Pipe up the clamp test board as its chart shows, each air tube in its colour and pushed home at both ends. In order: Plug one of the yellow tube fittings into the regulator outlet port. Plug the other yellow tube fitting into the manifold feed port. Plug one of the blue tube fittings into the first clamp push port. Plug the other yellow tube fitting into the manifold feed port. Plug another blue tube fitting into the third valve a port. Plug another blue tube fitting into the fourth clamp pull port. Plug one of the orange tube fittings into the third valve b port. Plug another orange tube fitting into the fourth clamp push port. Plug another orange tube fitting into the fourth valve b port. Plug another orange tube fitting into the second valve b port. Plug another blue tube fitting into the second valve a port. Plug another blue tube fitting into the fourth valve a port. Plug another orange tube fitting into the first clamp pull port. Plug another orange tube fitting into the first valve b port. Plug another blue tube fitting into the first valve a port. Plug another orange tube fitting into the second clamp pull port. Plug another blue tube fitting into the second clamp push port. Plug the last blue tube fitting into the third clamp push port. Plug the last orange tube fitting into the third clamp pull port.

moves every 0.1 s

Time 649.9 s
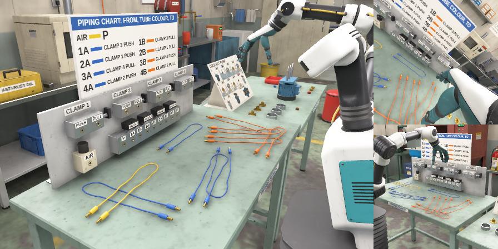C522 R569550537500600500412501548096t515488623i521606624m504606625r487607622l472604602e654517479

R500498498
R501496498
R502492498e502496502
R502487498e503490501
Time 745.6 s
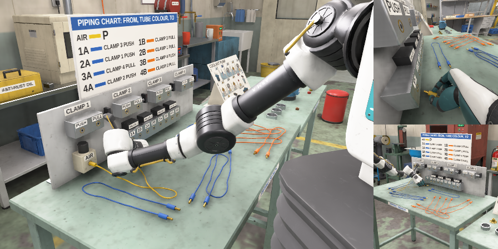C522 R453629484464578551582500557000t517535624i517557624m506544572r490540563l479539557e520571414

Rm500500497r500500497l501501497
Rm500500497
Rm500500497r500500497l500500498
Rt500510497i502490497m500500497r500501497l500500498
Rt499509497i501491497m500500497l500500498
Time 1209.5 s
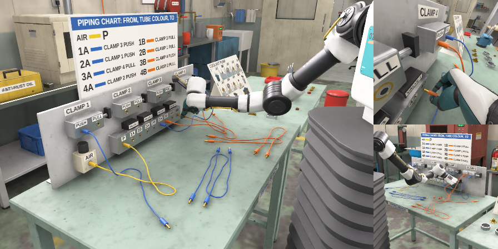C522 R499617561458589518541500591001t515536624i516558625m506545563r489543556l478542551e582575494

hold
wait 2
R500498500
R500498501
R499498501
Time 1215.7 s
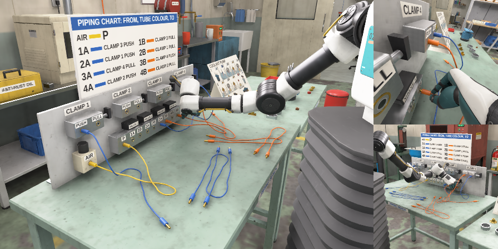C522 R500617560463588528561500579000t515538625i516554626m506544574r490540566l479539559e575573489

Rt500506500
Rt500506499
R500498499t501515494i503483494m500500498r500500499l500500499
R499498500t503525488i505472487m500500497r500500497l500500497
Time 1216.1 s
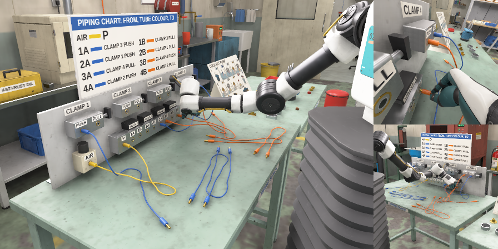C522 R500617560463589528561500579000t515539625i517553626m506544573r490540565l479539559e575573489

R498498501t503531485i506467483m500500497
R496497501t503531485m500500497r500500497
R495497501i506469484m500500497r500500497l501501498
R495497501m500500497l501501498
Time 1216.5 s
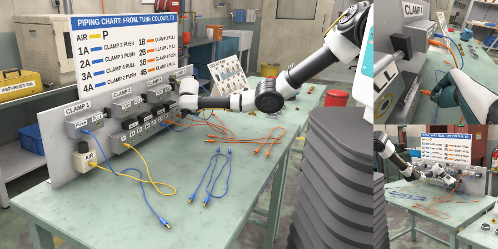C522 R500617560463589528561500579000t515539625i516552626m506544569r490540561l479540555e573572489

R494498501m500500497r500500497l501501498
R494498502m500500497r500501497l500500498
R493498502m500500497l500500498
R492497502m500500497r500501498l500500498
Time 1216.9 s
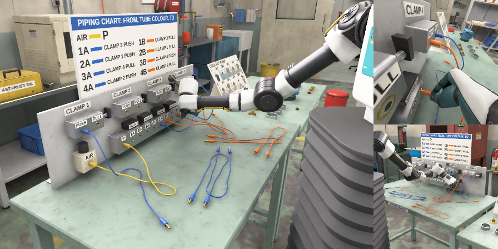C522 R499617560464589528561500579000t515539625i516552626m506544566r490541558l479540553e572571489

R491498502m500500497r500501498l500501498
R491498503m500501498
R491498503m500501498r500501499
R491497502501500501500r499501499
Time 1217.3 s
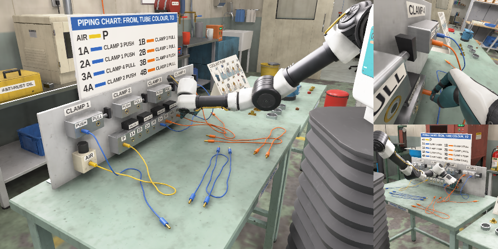C522 R498617561464589528562500579000t515539625i516552626m506545563r490542556l479541551e570569489

hold
Rr500501499
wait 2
R493497501
R495497501
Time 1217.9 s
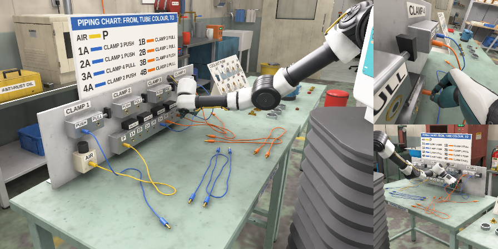C522 R498617561464589528562500579000t515539625i516552626m506545562r490543556l478541551e569569489

R496498500
R498498499
R499498498
R500498498
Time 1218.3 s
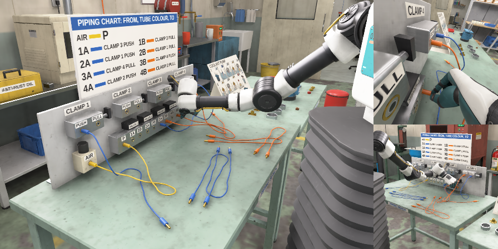C522 R499617561464589529562500579000t515539625i516552626m506545562r490543556l478541551e571570489

R500499498
R501499498
R502499497
hold
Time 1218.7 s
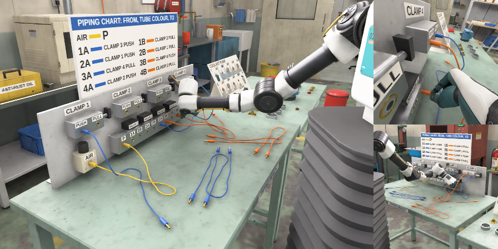C522 R499617560463588529561500579000t515539625i516552626m506545562r490543556l478541551e573571489

R502499498
hold
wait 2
Rt503527488i505473487m500500501r500500501
Rt501512494i502489494m500499505r500500503l500499501
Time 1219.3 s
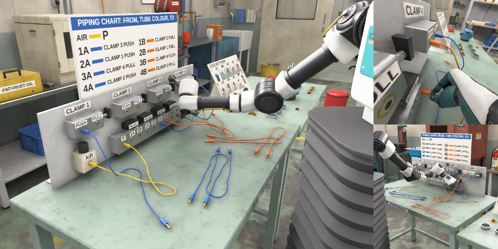C522 R499617560463588529561500579000t515539625i517552626m506545563r490543556l478541551e573572489

Rt500494499i499508499m500499506r500498508l501499505
Rt500488499i498517500m500498508r500499506l501498508
Rt500485500i499515499m500500506
Rt500489501i499510500m500500505r500500502
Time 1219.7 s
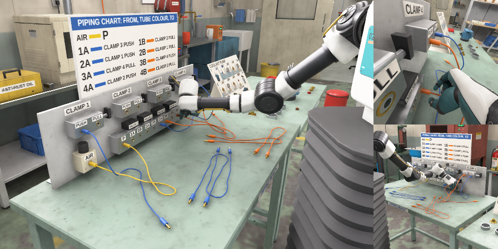C522 R499618560463588529561500579013t515528624i515567625m506543572r490541563l479539559e573572489

Rt500497501i500501500r500500502
Rm500500502l500500501
Rr500500502
R501496499r500499501
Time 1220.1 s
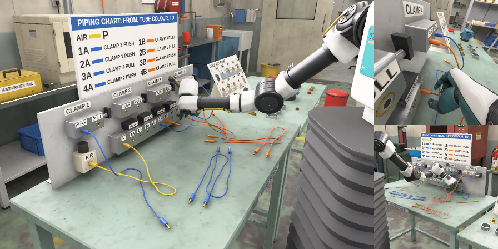C522 R499618560463588529561500579014t515527625i515567625m506544574r490541565l479539560e573572489

R502494498
R503490497
R505485495
R507481491
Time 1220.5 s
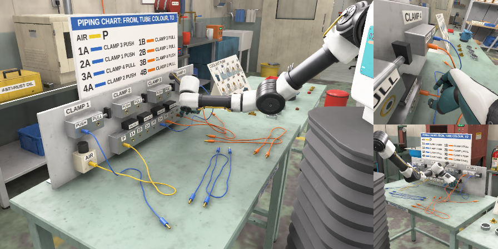C522 R500613559463588529561500579014t515527625i515567625m506544574r490540566l479539560e575573490

R509479487
R511478483
R510482485
R506490491
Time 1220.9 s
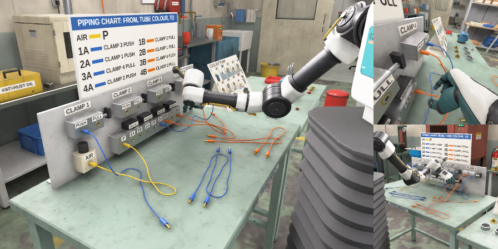C522 R504607554463588529561500579014t515527625i515567625m506544574r490540566l479539560e580576490

hold
hold
hold
R507496492
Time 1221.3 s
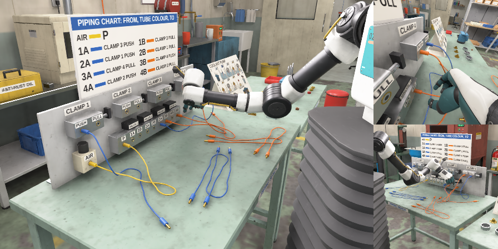C522 R504606553463588529561500579014t515527625i515567625m506544574r490540566l479539560e580576490

R516495484500499500500
R525497476500496500500
R530500472500492500500
R532505471500489500500
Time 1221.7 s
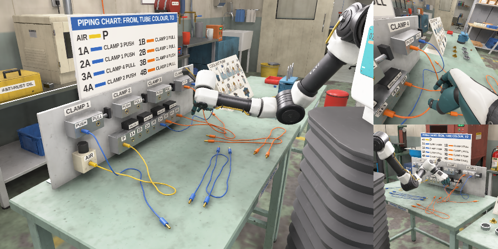C522 R514606543461588526555500583014t515527625i515567625m506544574r490540566l479539560e592582490

R532510473500487500500
R530516476500486500500
R528520479500487500500
R523524486499490500500
